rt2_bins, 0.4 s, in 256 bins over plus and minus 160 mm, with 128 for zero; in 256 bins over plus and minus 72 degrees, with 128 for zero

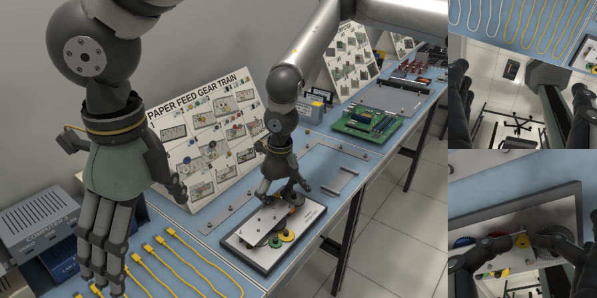R 450 -68 853, 0 0 -100, -44 -90 0, 21, tips 0 -20 129, 23 87 140, 0 18 130, -23 89 140. L 474 341 1120, 0 0 -100, 0 -100 0, 126, tips 0 76 145, 23 -74 147, 0 -74 147, -23 -74 147. Base. Camera 233 533 1426, 44 -71 -55, -87 -49 -5

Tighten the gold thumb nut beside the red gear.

0 129 128 128 128 127 164 213 128 128 128 128 135 123 128 128 128 128 131 126 128 128 128 128 128 128 0 128 128 128 128 128 128 128 128 128 128 128 128 128 128 128
